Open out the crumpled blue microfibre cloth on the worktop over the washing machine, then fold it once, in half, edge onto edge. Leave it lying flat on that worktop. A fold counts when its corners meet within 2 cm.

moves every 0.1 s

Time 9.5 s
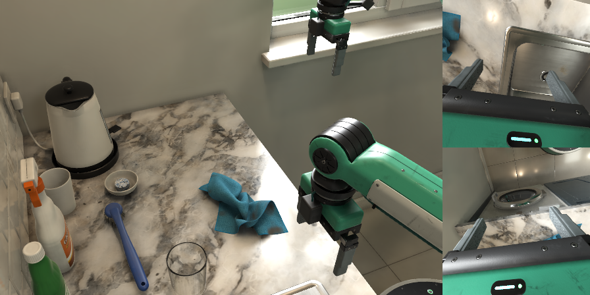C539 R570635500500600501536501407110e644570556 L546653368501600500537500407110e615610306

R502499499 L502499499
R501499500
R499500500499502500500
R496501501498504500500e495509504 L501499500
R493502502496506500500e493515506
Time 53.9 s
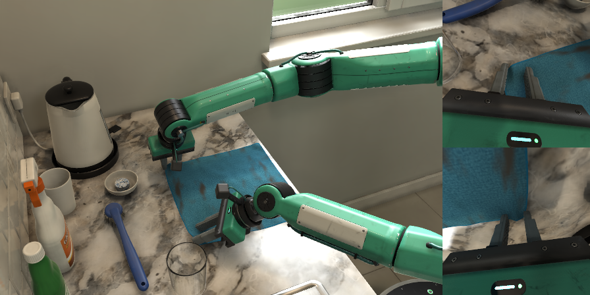C539 R469697471488594531407500464023e562636489 L489696410424563512515500599022e608647353

R504500501 L502502503
R504501501500500500494 L502502503500500499496
R504501501 L503502503
R504501501500500500495 L503502502500500500494
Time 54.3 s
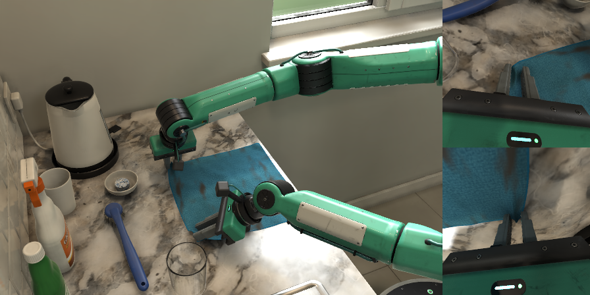C539 R470697472488594531407500464013e562636491 L489696411424563512515500599012e608647354

R504501501 L503502503
R505501501500500500497 L502502502500500499497
R505501501 L502502503
R504501502500500499497 L502502502500500499497
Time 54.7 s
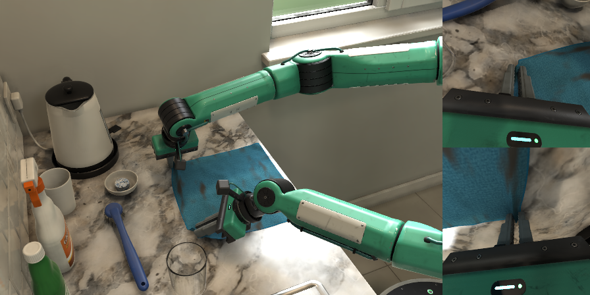C539 R471697472488594531407500464009e563637493 L489696412424563511515500599008e608647355

R504501501 L502502502
R504501501501500500504 L503502501500500500504
hold
R503501500
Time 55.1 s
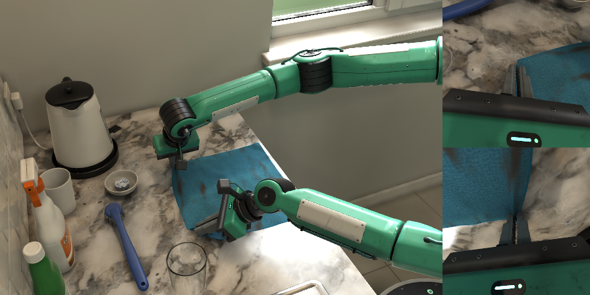C539 R471697472488594532407500464005e563637494 L489696413423563511515500599004e608647355

R503501500500500500497
L502502500500500499495
hold
hold
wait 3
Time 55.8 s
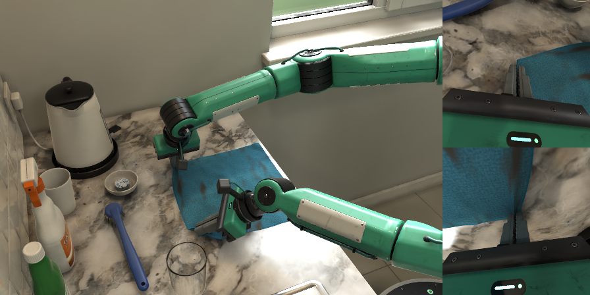C539 R472697472488594531407500464003e563637494 L490696413423563511515500599003e608647356

R502497501 L503498500500502499500
R503493501 L504493501500504499500
R504489500 L505489501500505500500
R506487500 L505487502500505500500
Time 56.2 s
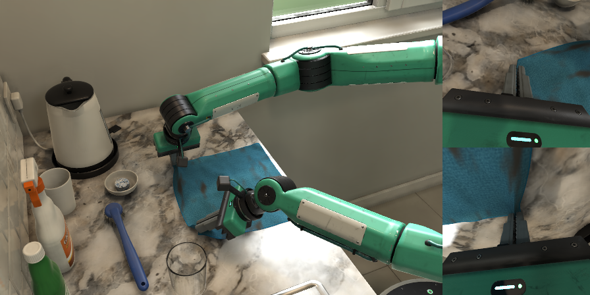C539 R472695473488594532407500464003e563636496 L490694414424564515519500598003e608647353

R507487500 L506488502501505500500
R507488501 L507488503500506500500
R506489501 L507489502500507500500
R507489500 L508488502499508500500
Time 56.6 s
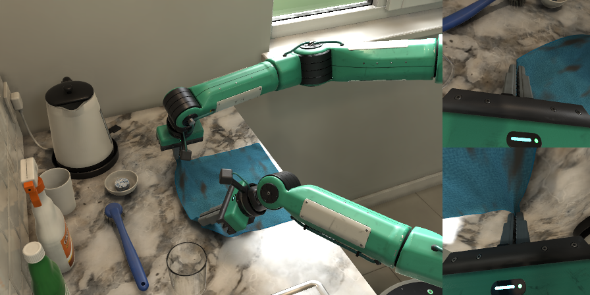C539 R474690473488594531407500464003e564634499 L492689415426564522529500596003e608645348

R508489500499500501500 L509488502499509500500
R508489502 L509487502499509499500
R510489503499500502500 L510487503499509499500
R510489502 L511487503499510500500
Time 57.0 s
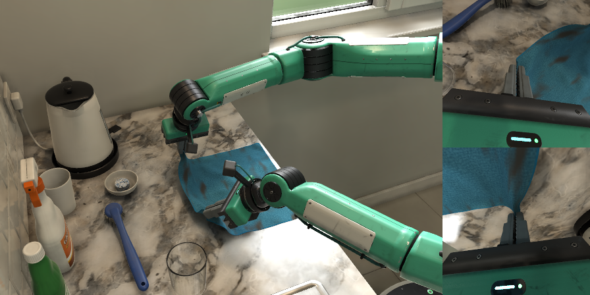C539 R478686474486594530407497464003e566633505 L496684416430565530541502591003e608643343

R510489502500500501500 L512488503499510500500
R509489502500500501500 L512488502499510499500
R509490502499500502500 L511488503498510499500
R510491502499500502500 L511488504498510500500
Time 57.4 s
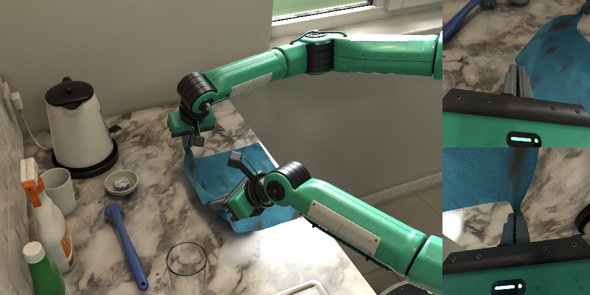C539 R481682475483594530407495464003e568632510 L500679418436566539555504584003e608641338

R511490503499500503500 L511489504498510500500
R511489503498500504500 L512490504497510501500
R510489503498500504500 L512489504497510501500
R510490503499500504500 L513489504497510501500
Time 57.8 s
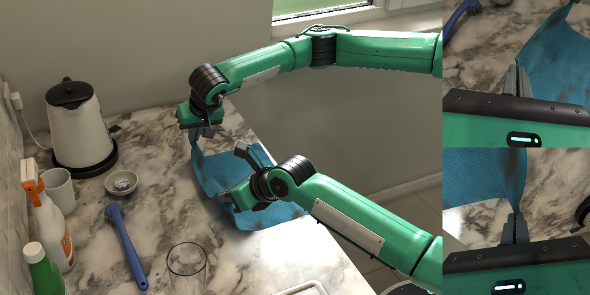C539 R485678477478594528407489464003e571631517 L505675420442568545566508574003e608639335

R511490502499500504500 L513490504497511500500
R512491502498500503500 L512491503497511500500
R512492503498500503500 L512491503497511501500
R511493503498500504500 L512493503497510501500
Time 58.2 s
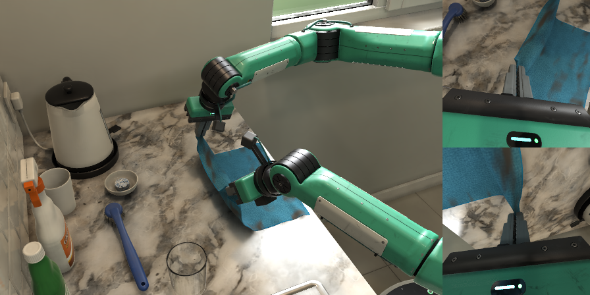C539 R490675478473593525408483464003e575630523 L509672421449569551577512562003e608638332

R511494503498500505500 L512494503497510501500
R510494503498500505500 L512494503497510502500
R510495502498500505500 L512495504497510503500
R511496502498500504500 L512496504497510503500
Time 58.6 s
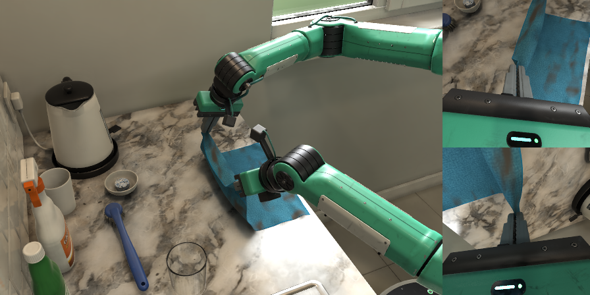C539 R494673479466591523410475465003e580630530 L514670423454570555585517550003e608637331

R511497502498500504500 L513496504497510503500
R510497503498500505500 L513496503497510503500
R510497503498500505500 L513497503497509503500
R510497504498500505500 L513498503497509503500
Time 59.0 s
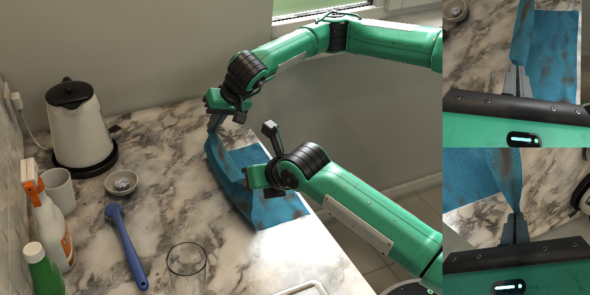C539 R498672481460590520412468466003e584629535 L519669425459571557590523536003e608637329

R510498503498500505500 L513498503497509503500
R510499502498500505500 L512498502497509504500
R510500503499501505500 L512499502498508504500
R510500503499500505500 L512500503498507504500
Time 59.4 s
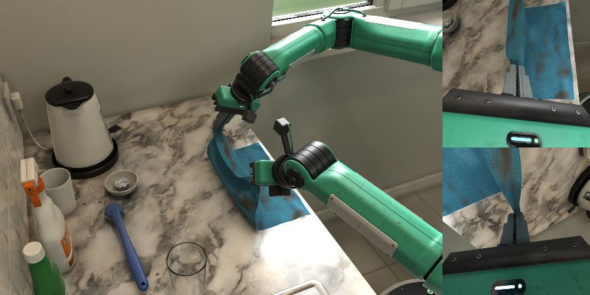C539 R501672482454587518414461467003e589628540 L523669426462571560593529524003e609637327

R509501503498500505500 L512501503498506504500
R509501502498500505500 L513502503498506504500
R510502502498500505500 L512503502498506504500
R511503502498500505500 L511504502498506504500
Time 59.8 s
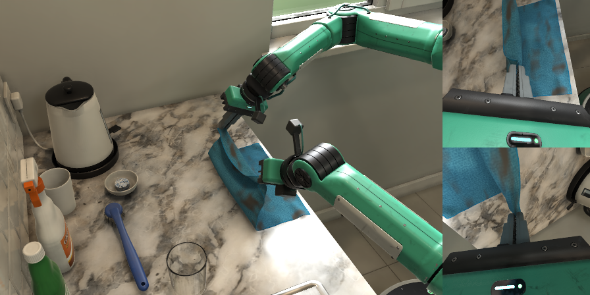C539 R504673483448584516417455468003e594627545 L527670427463571560592535516003e610638325

R510504503498500505500 L511504502499506504500
R510505502498500504500 L511505503498507504500
R510505502498500504500 L512506502498507504500
R510505502498500505500 L512506502498506503500
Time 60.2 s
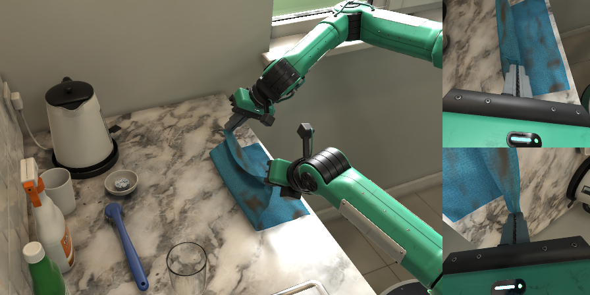C539 R509676485442580513420448470003e599626549 L532673429465570562591541505003e611640323

R507502502 L508504501499504502500
hold
hold
hold
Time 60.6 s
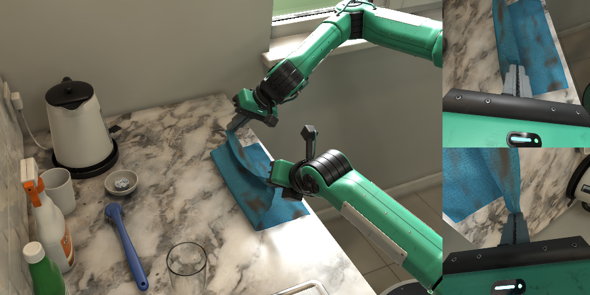C539 R510677485441579513421446470003e601626550 L533674429466570563591542502003e611641323

hold
hold
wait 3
R504502501500500501500 L506502501500501502500
R507505502499500502500 L510505503499502503500
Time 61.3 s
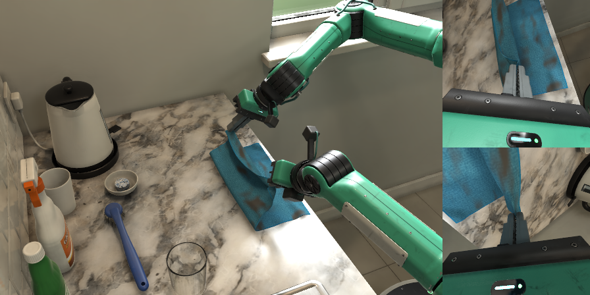C539 R510678485440579513422445470003e601626551 L534675430466570563590543501003e611641323

R509505502499500503500 L511507504499503503500
R509505502499500503500 L510506504500503503500
R508506502499500503500 L509507503500503503500
R506506502499500503500 L508506503499503503500
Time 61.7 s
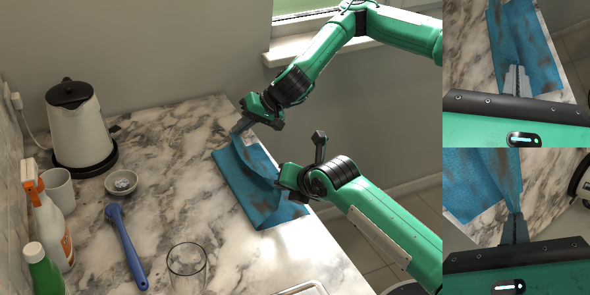C539 R513680486437577512424442471003e604625553 L538678431465569564588547498003e612644322

R507507501499499503500 L508506503499503503500
R507506501499500503500 L508506503499503503500
R507505502499500503500 L508506502499503503500
R507506502499500502500 L508507501499502502500
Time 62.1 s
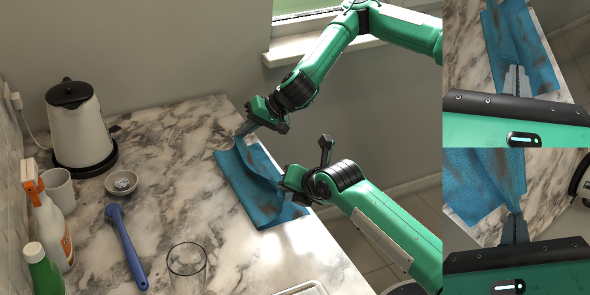C539 R516684488434574510427438472003e607624554 L541681433465568564586551493003e613645321

R506506502499500502500 L508507502500502502500
R505505502 L507507503500502502500
R505505502500500502500 L507508502500501502500
R505506501499500502500 L507509502500501502500
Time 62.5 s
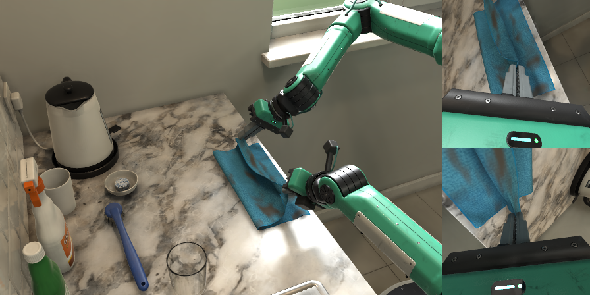C539 R518687488432573509428436472003e609623555 L543685434465568565584553491003e614648321

R505506501 L507508501
R506505501500500501500 L507507501500501501500
R505506500500500502500 L507508501499501502500
R505507499 L506509501499502502500
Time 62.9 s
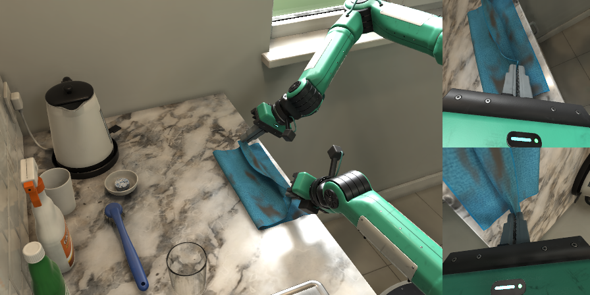C539 R519690489430571509430435473003e610623556 L546689435464567565583555489003e615650320

R505507500499500501500 L506508501
R505506501499500501500 L505507500500501501500
R503503500 L504504500
R502500499500500501500
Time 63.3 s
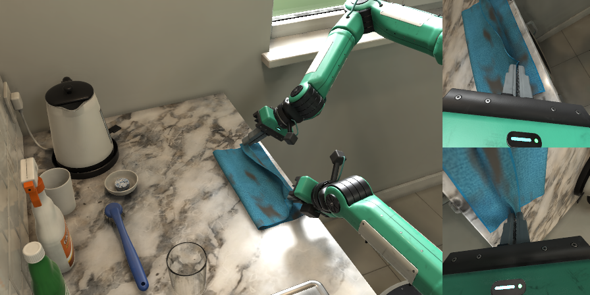C539 R520693489430571508430434473003e610623556 L547692435464567565582556488003e616652320

hold
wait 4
R500498500
hold
hold
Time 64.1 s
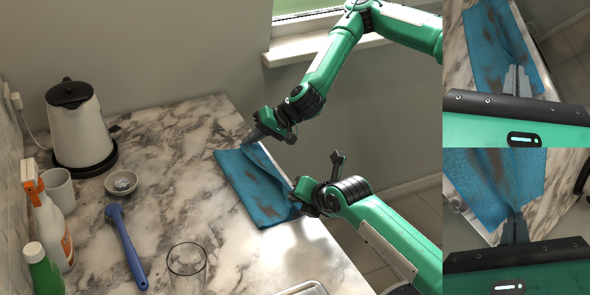C539 R520693489430570508430433473003e610623556 L547692435464567565582556488003e616652320

hold
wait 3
R499497498500500500514 L499498500500500501514
R497495498500500500526 L496497500500500501525
R497494498 L494496500
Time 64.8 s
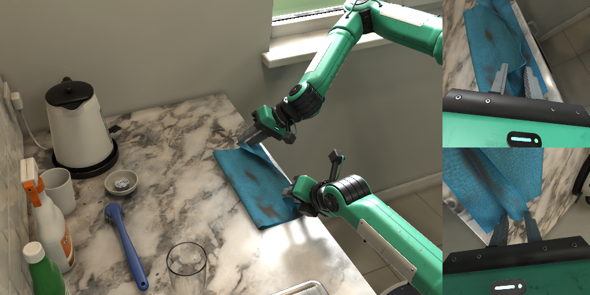C539 R519692489430571508430433473029e610624556 L546692435464567565582556488028e615652321

R497495497500500500515 L494495500500500500514
R496495497 L495495500
R495495498500500500514 L495496500500500500514
R495495499 L495496501
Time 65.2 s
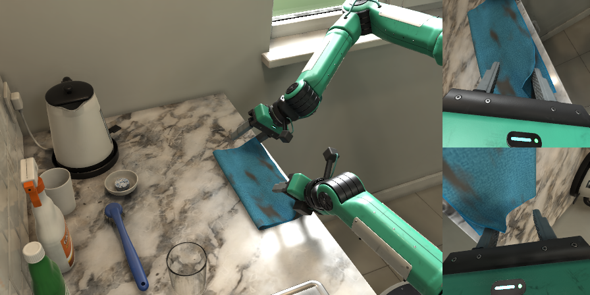C539 R517690488430571508430434473056e608624555 L542690435464567565582556488056e614651322

R496495498 L496496501
L498497500
R500497499
hold
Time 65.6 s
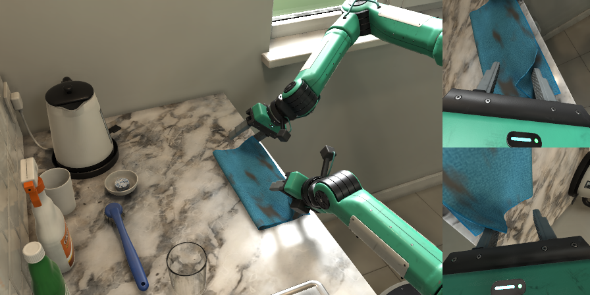C539 R515689488430571508430434473056e608625555 L541689436464567565582556488056e614650323

hold
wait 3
R505498501 L504498499
R508496502 L508497498
R510495503 L511497497
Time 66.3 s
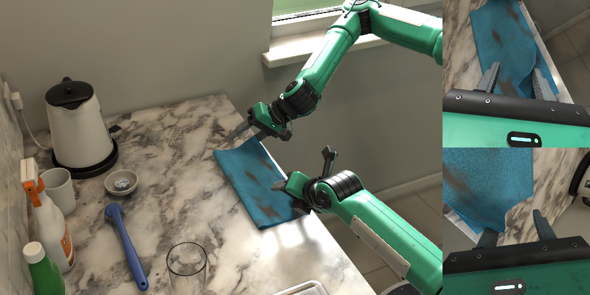C539 R517689488430571508430434473056e609624555 L542689435464567565582556488056e614650322

R511494505 L513496497
R513494506 L514495497
R515494506 L515494497
R515492507 L515493496
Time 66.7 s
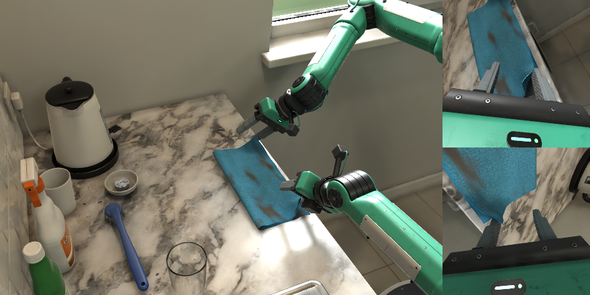C539 R521687490430571508430434473056e613620558 L547688434464567565582556488056e616650319

R515489507 L516491496
R515486507 L517486496
R514483506 L517481496
R514478505e515491506 L516476496
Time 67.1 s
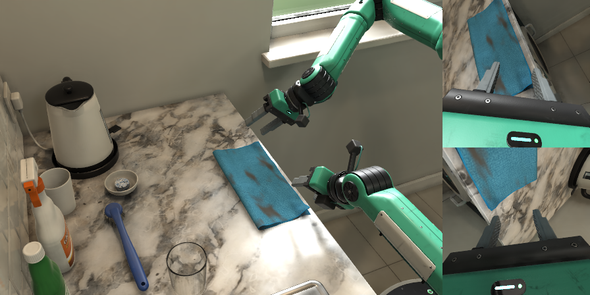C539 R528681494430571508430433473056e619615561 L554682433464567565582556488056e617648314

R514475504e515492506 L514474496
R512472505 L512471497
R510471505 L510470497
R508475503 L509475498
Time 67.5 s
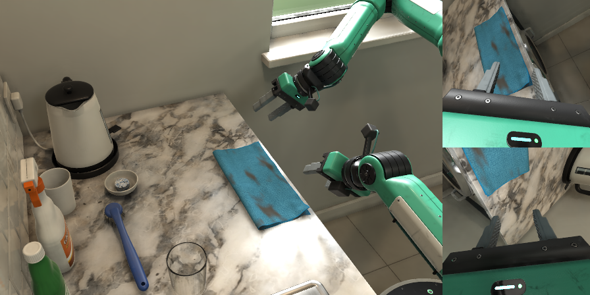C539 R532672496430571508430434473056e627610563 L559672432464567565582556488056e616643311

R505480501 L507480499
R503488501 L504489499
L502495499
hold
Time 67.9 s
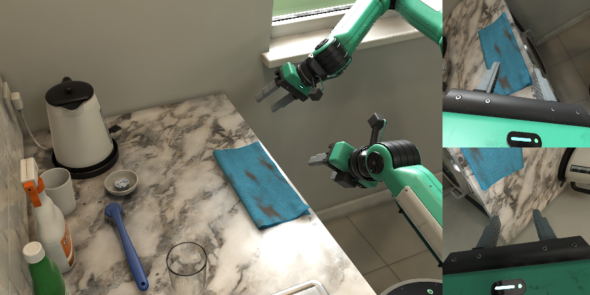C539 R534665497430571508430434473056e629608564 L561665431464567565582556488056e616640310

hold
hold
hold
R502499499
hold
R502499499
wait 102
L498504498497497496490
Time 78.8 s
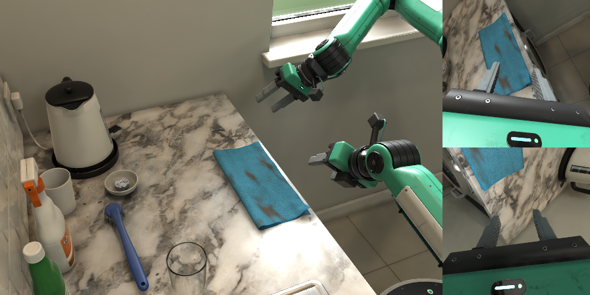C539 R534665497430571508430434473056e629608564 L561665431464567565582556488056e616640310

L495508497494493492480
L495510497492492491500
L496510497492492491490
L496510496492492491500
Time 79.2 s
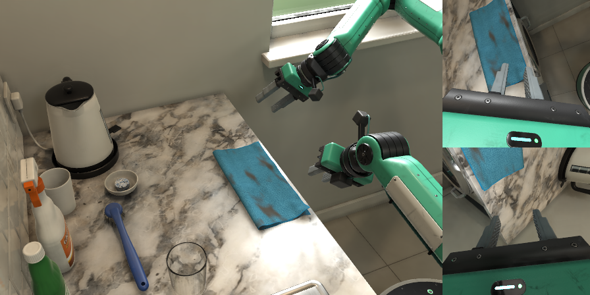C539 R534665497430571508430434473056e629608564 L558669430467578554590544492026e612636315

L497510497492492491490
L497509497492492491500
L498510498492492491492
L498511498492492491500
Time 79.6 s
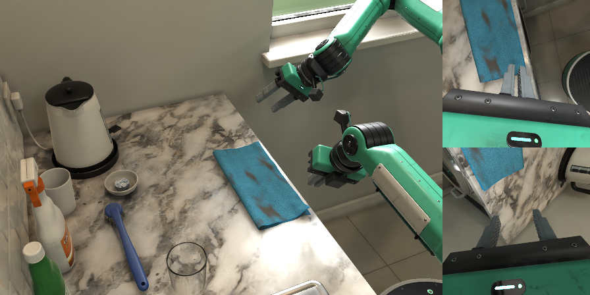C539 R534665497430571508430434473056e629608564 L556674429473587540595530499005e609633322

L498511497492492491500
L497511498492492492500
L497511498492492492500
L499511499492492491500
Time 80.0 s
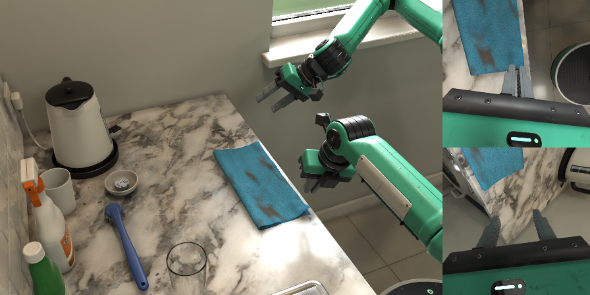C539 R534665497430571508430434473056e629608564 L555680428481595527598518508005e607631331

L500510500492492491500
L500512500493493492500
L499513499494495494500
L500514499495495495500
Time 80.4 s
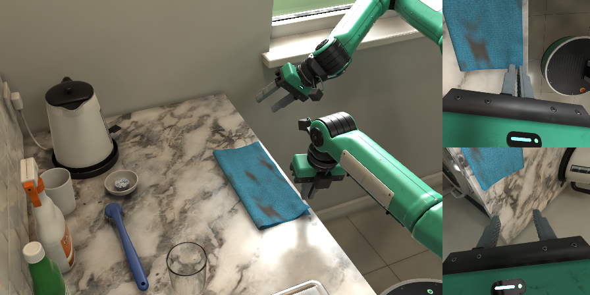C539 R534665497430571508430434473056e629608564 L554685429491598515598507516005e605630339

L500513500496495495500
L499512500496495495500
L500511500496496496500
L502509499497498498500
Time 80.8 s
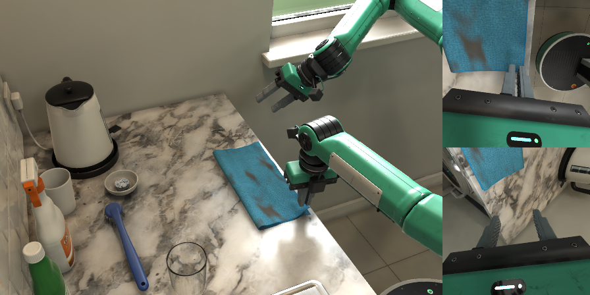C539 R534665497430571508430434473056e629608564 L553691429498600508597500523005e605632346

L502508498
L502507498500500500500
L502507498
L503506499
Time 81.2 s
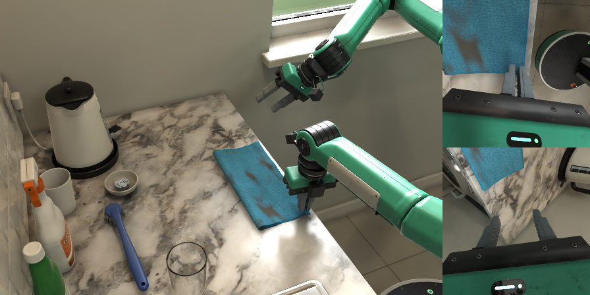C539 R534665496430571508430434473056e629608564 L553695428498600507597500523005e605634346

L503506500
L503505500
L502504499
hold
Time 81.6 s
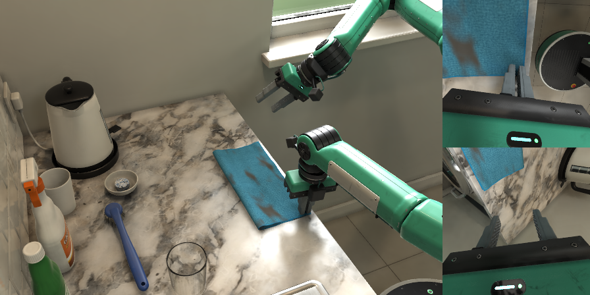C539 R534665497430571508430434473056e629608564 L554697429498600507597500523005e605635346

hold
R501499499
L501501499
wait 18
L501498499
L502495499
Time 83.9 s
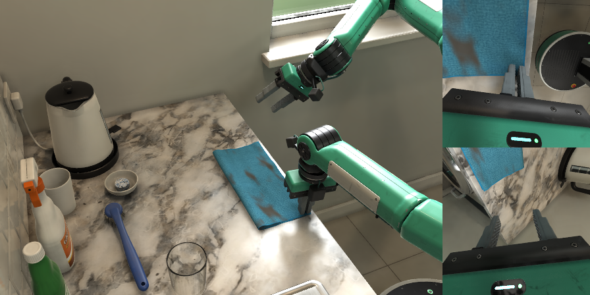C539 R534665497430571508430434473056e629608564 L554697428498600507597500523005e605635346

L502492500
L502489500
L502486499
L503484498500500500515
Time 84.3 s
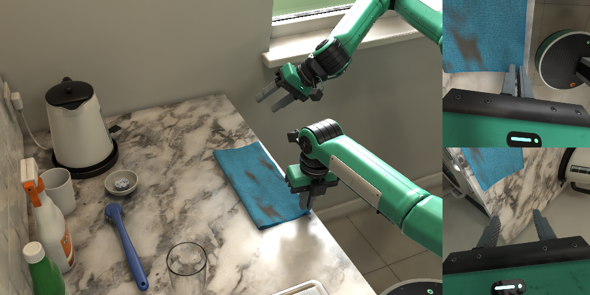C539 R534665497430571508430434473056e629608564 L554692428498600507597500523005e605633346

L503482497
L503482496500500500521
L503483496
L502484495
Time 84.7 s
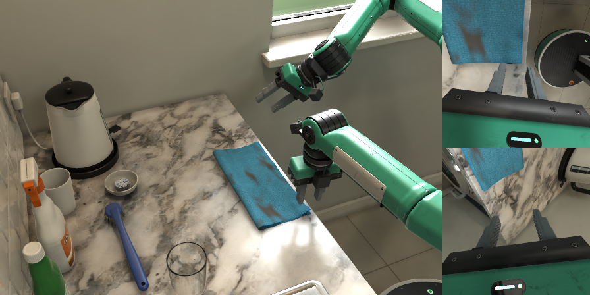C539 R534665497430571508430434473056e629608564 L555685427498600507597500523034e604629344

L501490496
L502496498
L502499500
hold
hold
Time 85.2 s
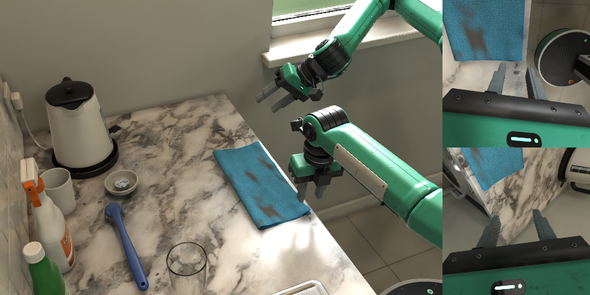C539 R534665497430571508430434473056e629608564 L555684426498600507597500523034e604628343

hold
L505495497500500500509
L509490495500500500522
L512487493
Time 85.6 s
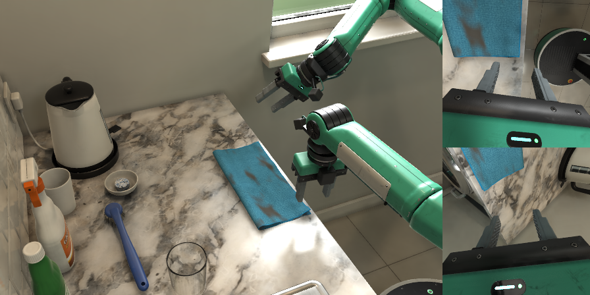C539 R534665497430571508430434473056e629608564 L557681425498600507597500523056e604627341

L515485492500500500516
L517483491
L518481490500500500515
L517481489
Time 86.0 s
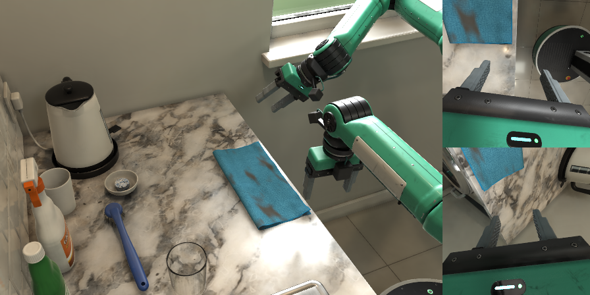C539 R534665496430571508430434473056e629608564 L564674421498600507597500523087e605624334

L516481490500500500514
L516483492
L516485493500500500509
L514487494
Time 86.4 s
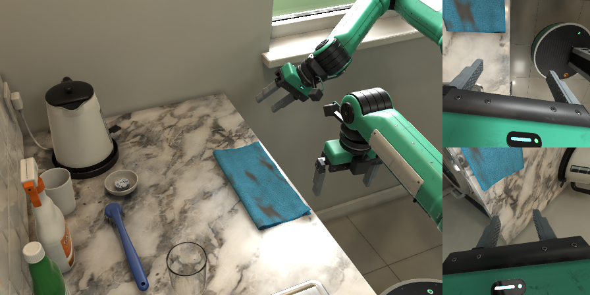C539 R534665497430571508430434473056e629608564 L570668418498600507597501523110e606620329

L512489494
L507493496
hold
hold
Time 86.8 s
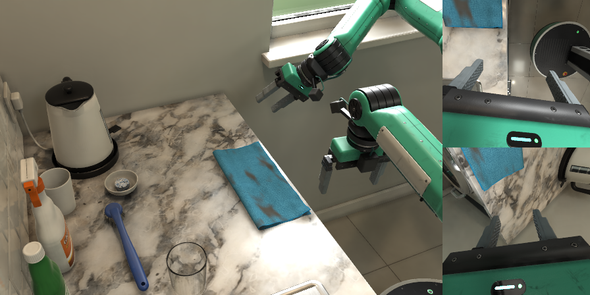C539 R534665496430571508430434473056e629608564 L572665417498600507597501523110e607619326

hold
hold
L502499499
hold
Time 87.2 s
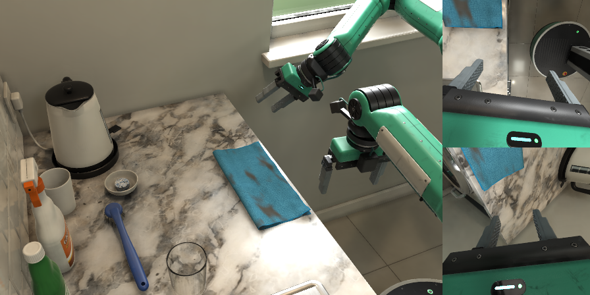C539 R534665497430571508430434473056e629608564 L572665417498600507597500523110e607619327

hold
hold
hold
hold
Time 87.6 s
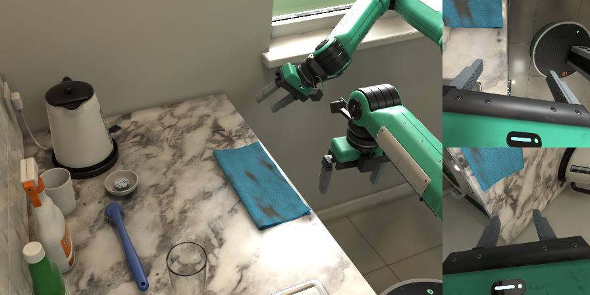C539 R534665497430571508430434473056e629608564 L572665417498600507597500523110e607619326

done
